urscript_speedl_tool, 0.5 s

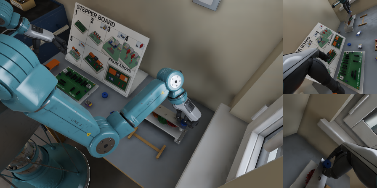R 219 668 350, 0 100 0, 80 0 -60, 18, tips 13 24 124, 17 69 126, 7 44 71. L -346 606 625, 0 100 0, -95 0 -31, 96, tips 15 12 123, 21 -106 124, 4 -106 125. Base. Camera 786, 6 81 58, 100 -7 0

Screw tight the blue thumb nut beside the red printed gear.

speedl(in_tool([0.000, 0.000, 0.000, 0.00, 0.00, 0.00]), a=5) # right
rq_move(255) # right
set_thumb([-0.006, 0.031, -0.002]) # right
set_index([0.009, -0.030, -0.004]) # right
set_middle([0.000, 0.000, 0.000]) # right
speedl(in_tool([0.000, 0.000, 0.000, 0.00, 0.00, 0.00]), a=5) # left
rq_move(0) # left
set_thumb([0.000, 0.000, 0.000]) # left
set_index([0.000, 0.000, 0.000]) # left
set_middle([0.000, 0.000, 0.000]) # left
set_base([0.000, 0.000, 0.000])
